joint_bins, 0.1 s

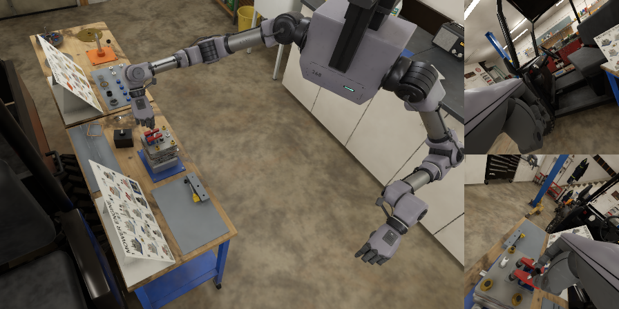R joints 15 55 66 89 -85 -82, 423 -581 240, 0 0 -100, 49 87 0, 2, tips 15 34 124, 21 57 126, 5 45 63, -12 43 56, -28 41 51. L joints -25 42 124 23 -36 24, 436 359 280, 32 -14 -94, -94 9 -34, 0, tips 21 -44 80, 20 -47 125, 5 -44 74, -11 -40 66, -27 -37 60. Torso joints 677. Base. Camera 1036 167 1256, -55 -30 -78, -57 81 9

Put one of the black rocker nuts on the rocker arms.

128 128 127 128 128 128 0 128 128 128 128 128 128 128 128 128 128 128 128 128 128 128 128 128 128 128 128 128 0 128 128 128 128 128 128 128 128 128 128 128 128 128 128 128 128 128 128 128
